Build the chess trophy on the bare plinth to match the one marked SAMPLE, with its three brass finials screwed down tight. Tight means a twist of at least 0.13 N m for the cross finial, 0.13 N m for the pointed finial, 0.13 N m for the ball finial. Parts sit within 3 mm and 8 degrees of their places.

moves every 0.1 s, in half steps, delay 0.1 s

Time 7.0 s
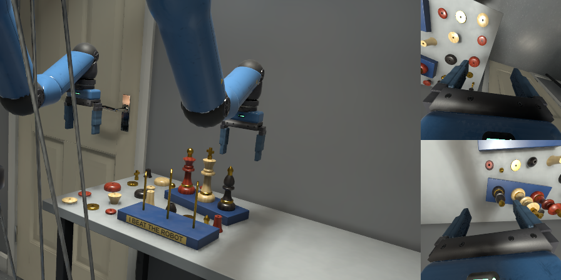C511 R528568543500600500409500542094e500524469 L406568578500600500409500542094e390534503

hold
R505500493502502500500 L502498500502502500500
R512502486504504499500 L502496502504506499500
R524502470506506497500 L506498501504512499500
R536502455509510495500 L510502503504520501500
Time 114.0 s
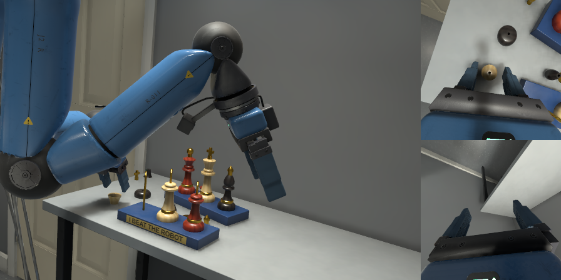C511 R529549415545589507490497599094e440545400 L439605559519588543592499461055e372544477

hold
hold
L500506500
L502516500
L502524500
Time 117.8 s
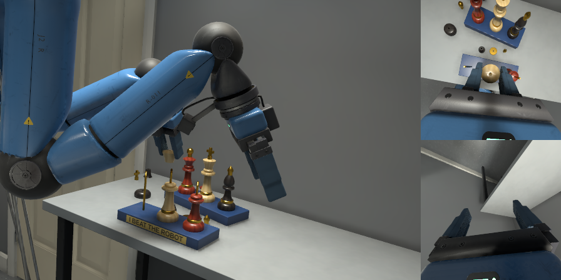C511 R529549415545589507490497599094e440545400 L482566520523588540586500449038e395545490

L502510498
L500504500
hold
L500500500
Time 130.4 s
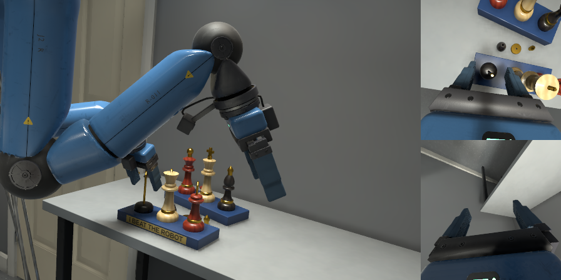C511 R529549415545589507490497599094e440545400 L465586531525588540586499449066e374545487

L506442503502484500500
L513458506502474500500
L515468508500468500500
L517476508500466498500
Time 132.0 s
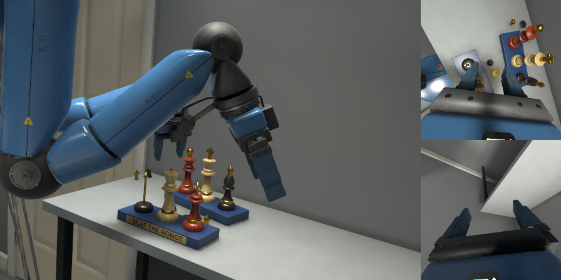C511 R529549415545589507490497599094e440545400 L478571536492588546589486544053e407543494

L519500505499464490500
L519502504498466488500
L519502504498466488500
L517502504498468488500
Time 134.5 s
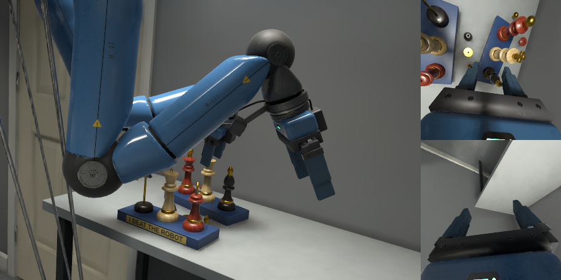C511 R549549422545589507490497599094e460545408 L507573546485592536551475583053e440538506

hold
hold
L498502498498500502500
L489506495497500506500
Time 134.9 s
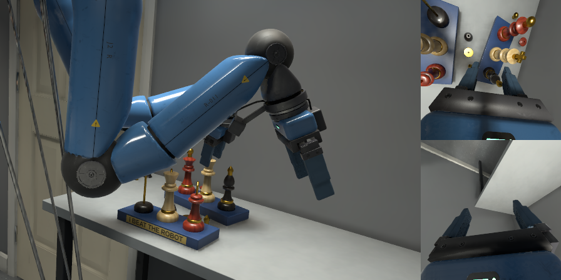C511 R549549422545589507490497599094e460545408 L507573546485592536551475583053e440538506

L479528491495500511500
L470552488494500515500
L464576485491500521500
L462590485489500524500
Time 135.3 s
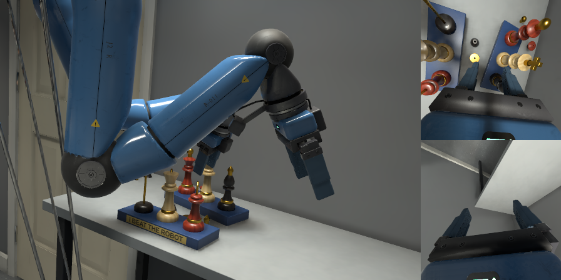C511 R549549422545589507490497599094e460545408 L501584543474591532553486584053e439539506

L464590487491500519500
L470582488492500515500
L479566491495500511500
L485552494497500508500
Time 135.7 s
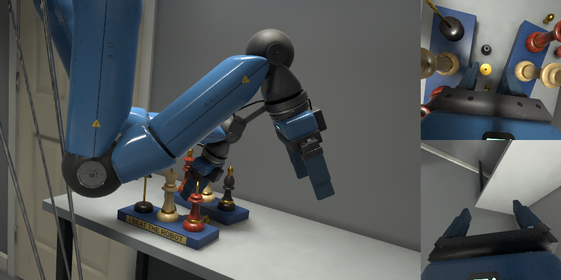C511 R549549422545589507490497599094e460545408 L494602541462589526554498584053e439538506

L493534495
L498520498
L500510500
hold
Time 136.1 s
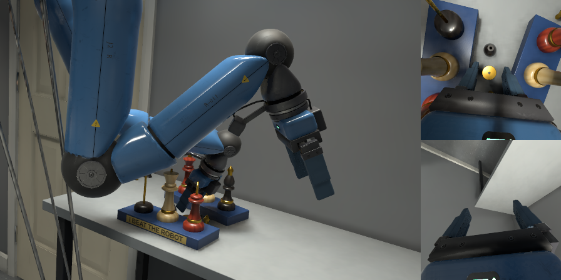C511 R549549422545589507490497599094e460545408 L493608540460588526554500584053e441538506

hold
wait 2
L500506500
L500514500
L500522500
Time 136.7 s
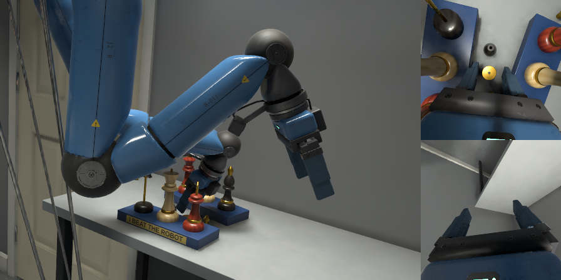C511 R549549422545589507490497599094e460545408 L493609540461588526554500584053e441538506

L500528500
L500522500
L500512500500500500460
L500506500500500500460
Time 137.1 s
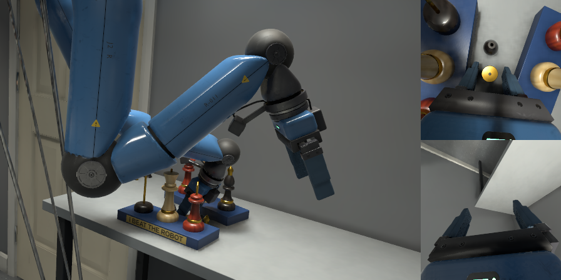C511 R549549422545589507490497599094e460545408 L493614540460588526554500584053e443537507

L500504500500500500460
hold
hold
L500500500500500498460
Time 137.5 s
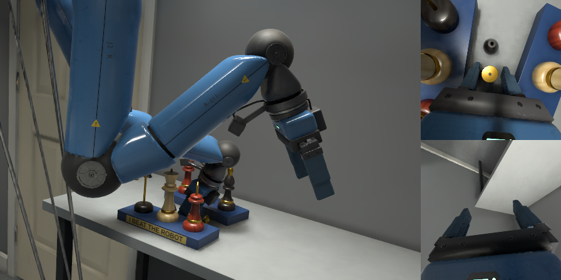C511 R549549422545589507490497599094e460545408 L493615540460588526554500584038e443537507

hold
hold
hold
L500488498
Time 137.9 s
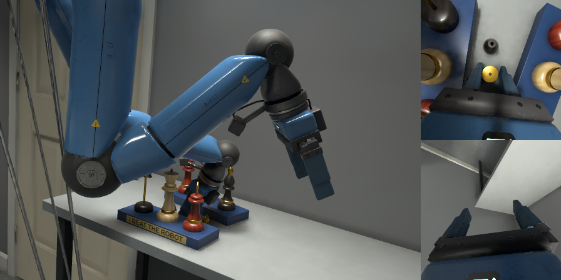C511 R549549422545589507490497599094e460545408 L493615540461588526554499584037e443537507

L498474500498502500500
L491452507500508502500
L482434517500516502500
L473432522500524500500
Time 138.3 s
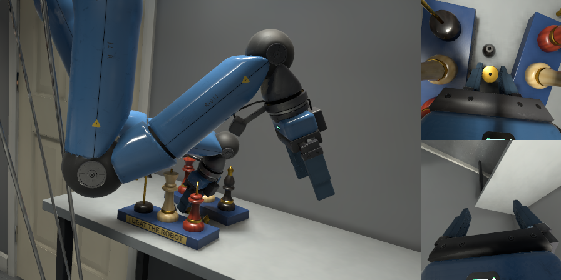C511 R549549422545589507490497599094e460545408 L492607541462588527558500582037e440538506

L465438527500532500500
L461446527500536502500
L463454523502538502500
L466460517502538502500
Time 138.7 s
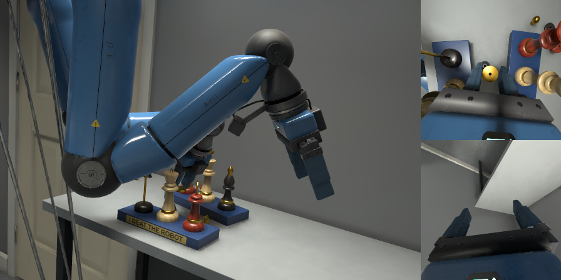C511 R549549422545589507490497599094e460545408 L484593547471589537578500562037e424543503

L469462512500536502500
L469466508500536500500
L470468504500536500500
L471470498500536500500
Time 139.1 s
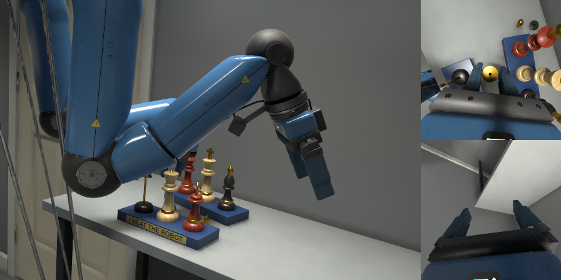C511 R549549422545589507490497599094e460545408 L477585549483589543593500538037e412545499

L475472493500536500500
L476476487502538500500
L477476483502536500500
L479478479500536500500
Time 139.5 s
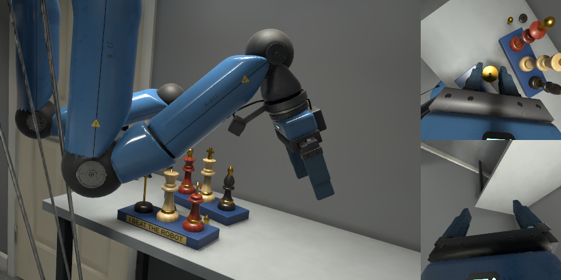C511 R549549422545589507490497599094e460545408 L472579546496588547599499510037e400545496

L478480475500536500500
L480482470500536500500
L481484466500536500500
L485488464500534500500
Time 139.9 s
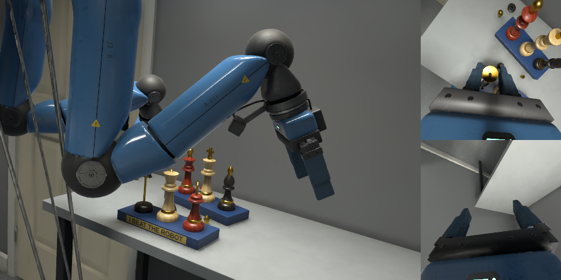C511 R549549422545589507490497599094e460545408 L468576541507588546599500486037e391544493

L487494463500530500500
L490500469500524500500
L493504475500520500500
L496510484500512500500
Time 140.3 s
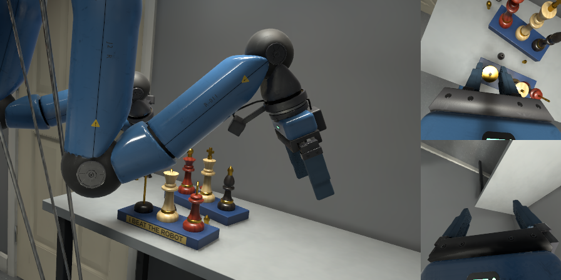C511 R549549422545589507490497599094e460545408 L465575533517588544593500463037e378542492

L499512492500506500500
L499512496
L500508498
L500504500
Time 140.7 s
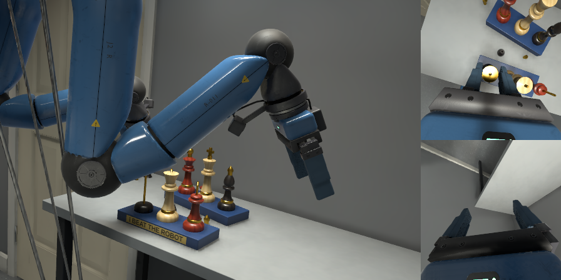C511 R549549422545589507490497599094e460545408 L465577532519588543592500461037e377541492

hold
L500500500
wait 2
L500502500
L502504500
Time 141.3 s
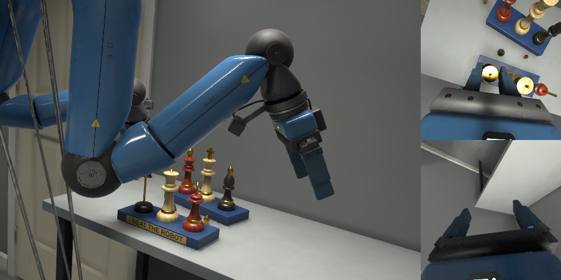C511 R549549422545589507490497599094e460545408 L465578532519588543592500461037e377541492

L502506500
L500508500
L500508500
L500506500
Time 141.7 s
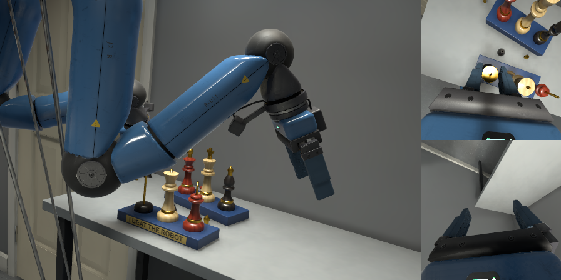C511 R549549422545589507490497599094e460545408 L465580532519588543592500461037e377541492

hold
hold
hold
L500510500
L500522500
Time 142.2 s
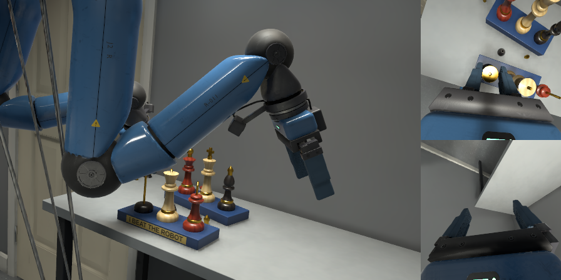C511 R549549422545589507490497599094e460545408 L465580532519588543592500461037e377541492

L498536500
L500550500
L500558500
L500558498
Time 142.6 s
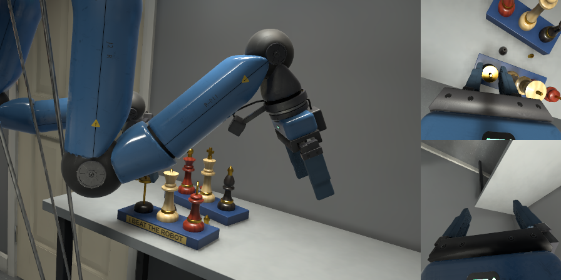C511 R549549422545589507490497599094e460545408 L465590532518588544592500461037e376541492

L500552498
L500542500
L500528500
L500518500500500500513
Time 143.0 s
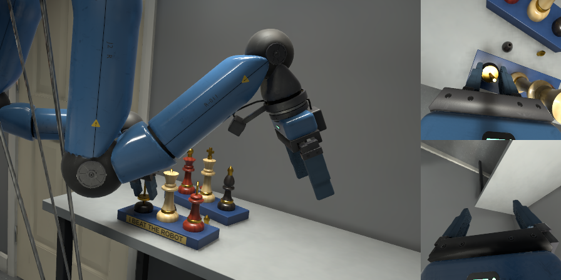C511 R549549422545589507490497599094e460545408 L465601532518588543592500461037e376541492

hold
hold
L500500500
hold
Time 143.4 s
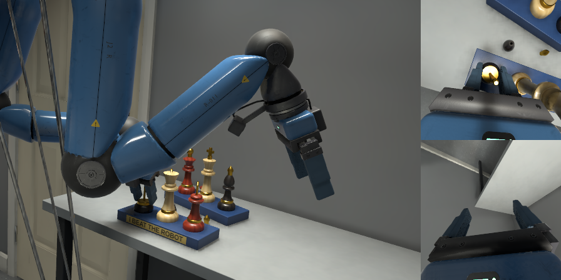C511 R549549422545589507490497599094e460545408 L465602532519588544592500461037e376541492

hold
hold
hold
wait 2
L498488500
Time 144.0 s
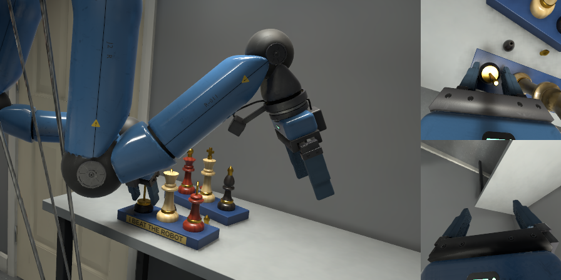C511 R549549422545589507490497599094e460545408 L465602532519588543592500461050e376541492

L500476502
L503462510
L507454523500498500500
L515458550500496500500
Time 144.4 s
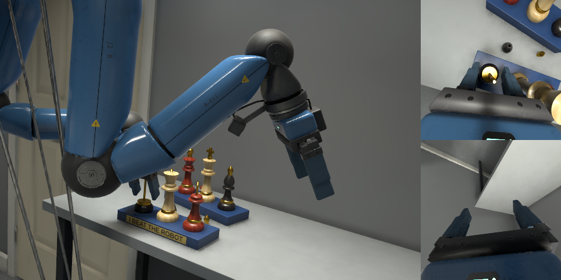C511 R549549422545589507490497599094e460545408 L466596534519588543592500461050e377541491

L523466578500494500500
L523476594500494500500
L520486600500492502500
L516494603500492500500
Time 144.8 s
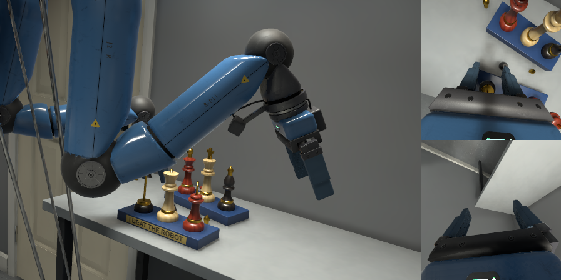C511 R549549422545589507490497599094e460545408 L469590548517588544593500464050e387544489

L512498603500492500500
L506502604502492500500
L500504605502492500500
L494506604500492500500
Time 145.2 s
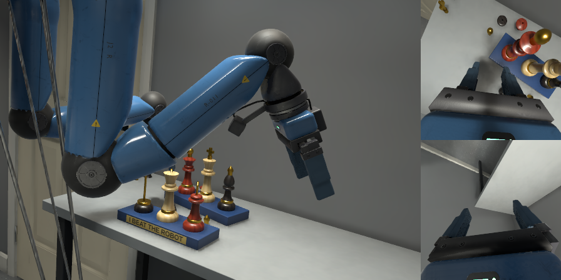C511 R549549422545589507490497599094e460545408 L472589571514588544595500470050e402546495

L490510604500492500500
L486512603502492502500
L481514599502492502500
L475516598500494500500
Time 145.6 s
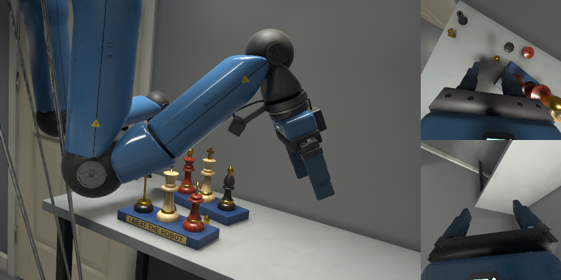C511 R549549422545589507490497599094e460545408 L470591594511589545597500476050e412545506

L469518597500494500500
L465520596502492500500
L462522592502492500500
L461524584500494500500
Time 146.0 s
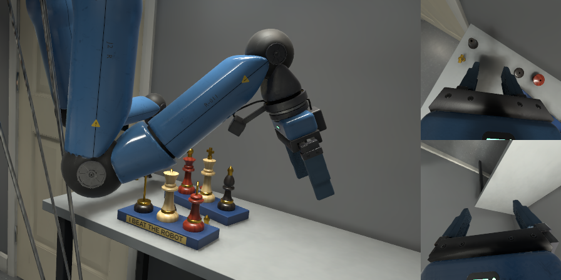C511 R549549422545589507490497599094e460545408 L462596619509588546598500482050e419541524

L464524574500494500500
L469524557
L475522540502496500500
L485518522
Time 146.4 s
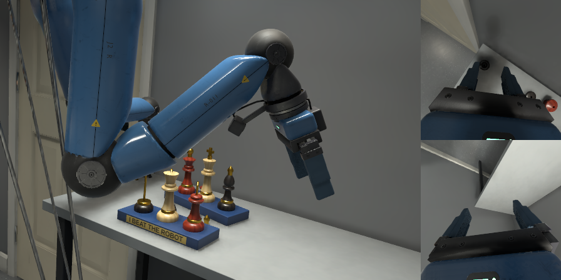C511 R549549423545589507490497599094e460545408 L455601634507589546599500485050e420536534

L493514511500498500500
L499508504
hold
hold
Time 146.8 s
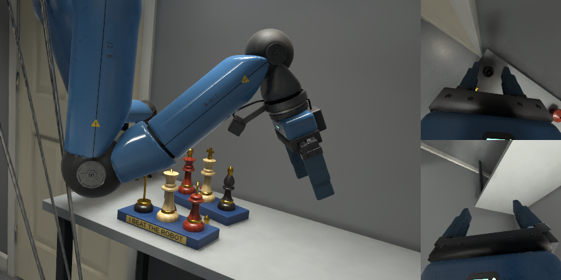C511 R549549422545589507490497599094e460545408 L453604636507588546599500486050e420535536

hold
L498506498
L498514498
L498524498
L500528498
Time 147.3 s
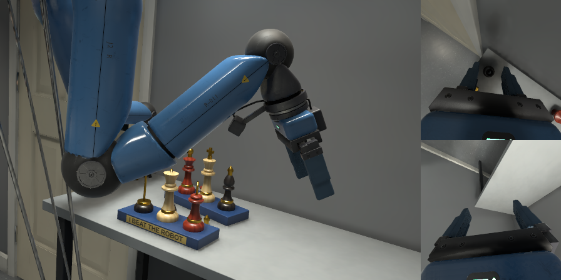C511 R549549422545589507490497599094e460545408 L453605636507588546599500486050e420535536

L500522500
L500512500500500500460
L500506500500500500460
L500504500500500500460
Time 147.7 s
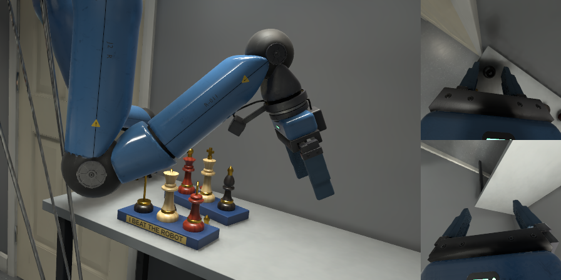C511 R549549422545589507490497599094e460545408 L453610636507588546599500486050e421535538

L500500500500500500460
L500498500500500500466
hold
hold
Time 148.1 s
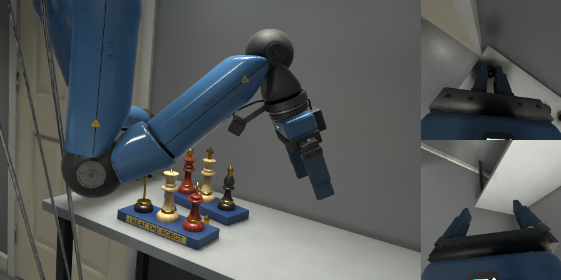C511 R549549422545589507490497599094e460545408 L453611636506588546599500486018e421535538

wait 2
L500486500
L499472496
L501452480500502500500
L504438457500506500500
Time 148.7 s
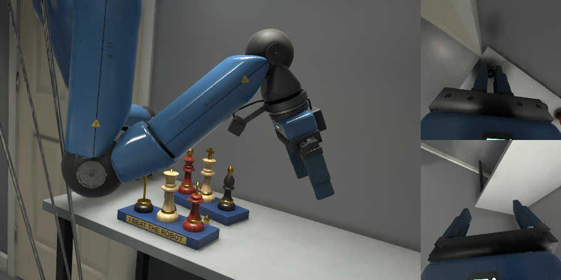C511 R549549423545589507490497599094e460545408 L453606635507588546599500486018e420537534

L509434432500508500500
L510440414500510500500
L511446404500510500500
L512454397500510500500
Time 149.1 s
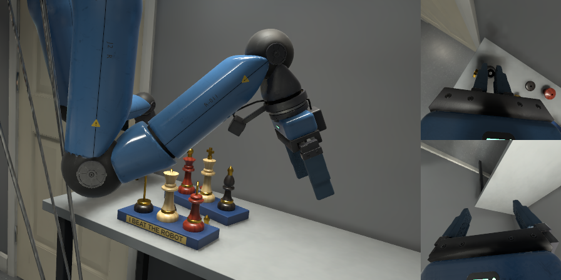C511 R549549422545589507490497599094e460545408 L455592619510588546598500480018e415543517

L512460395498512500500
L512462395498512500500
L514466393498512500500
L513468391498512500500
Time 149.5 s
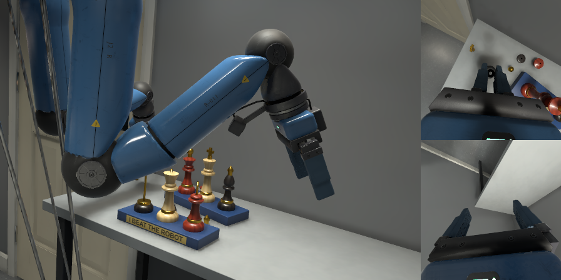C511 R549549422545589507490497599094e460545408 L457583596513588545596500472018e407546501

L513470391500512500500
L513472391500512500500
L513476391498512500500
L513478389498512500500
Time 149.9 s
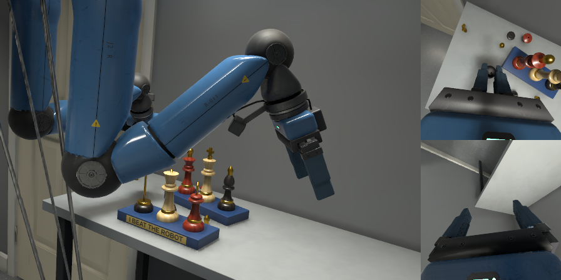C511 R549549422545589507490497599094e460545408 L460576572517588544593500463018e396545489

L513480389498514500500
L513482391498514498500
L512486395498512498500
L511492404500510500500
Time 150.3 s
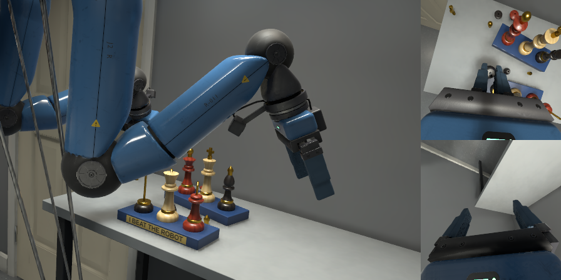C511 R549549422545589507490497599094e460545408 L463572551521588542590500456018e386543485

L509498420500510500500
L508504438498508500500
L505512461
L504516481498502500500
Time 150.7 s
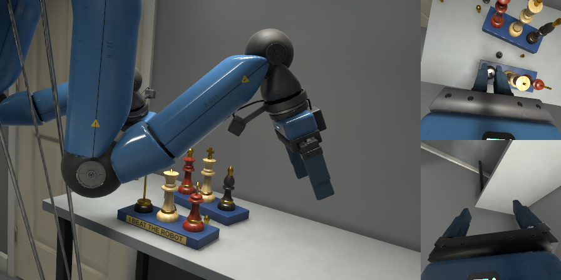C511 R549549422545589507490497599094e460545408 L465571533524588541586500449018e376541490

L501512494
L500506498
hold
hold
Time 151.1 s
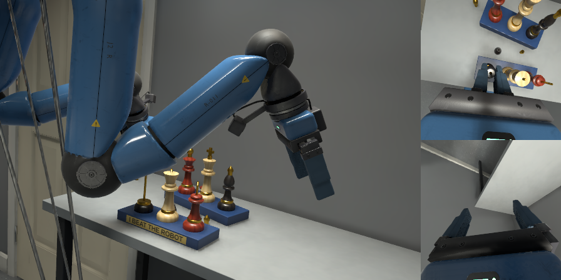C511 R549549422545589507490497599094e460545408 L465574531524588540586500449018e375540490

hold
L500502500
L500506500
L500508500
L500508500
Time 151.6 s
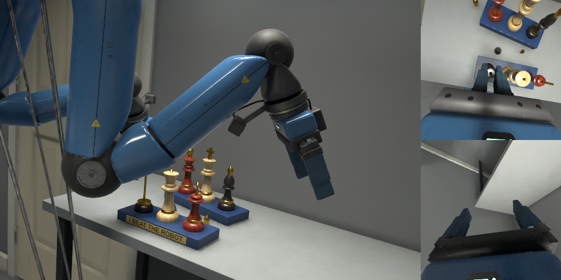C511 R549549422545589507490497599094e460545408 L465574531524588540586500449018e375540490

L500508500
L500506500
hold
hold
